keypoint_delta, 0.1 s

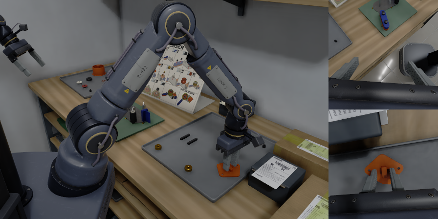R 219 579 691, 0 100 0, -80 0 -60, 28. L -547 382 1078, 57 82 -4, -7 0 -100, 110. Base. Camera 607, 0 47 88, 100 0 0

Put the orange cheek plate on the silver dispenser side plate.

R500504500 L500500500 B500500500
